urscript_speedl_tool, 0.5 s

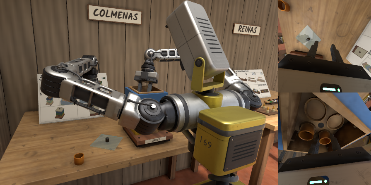R 30 236 836, -13 93 -35, 93 -1 -37, 35. L -226 287 822, 0 100 0, -40 0 92, 42. Base. Camera 1292, 1 25 97, 100 -4 0

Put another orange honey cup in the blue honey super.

speedl(in_tool([-0.003, -0.001, -0.002, 0.01, -0.01, 0.00]), a=5) # right
rq_move(138) # right
speedl(in_tool([0.000, 0.000, 0.000, 0.00, 0.00, 0.00]), a=5) # left
rq_move(158) # left
set_base([0.000, 0.000, 0.000])
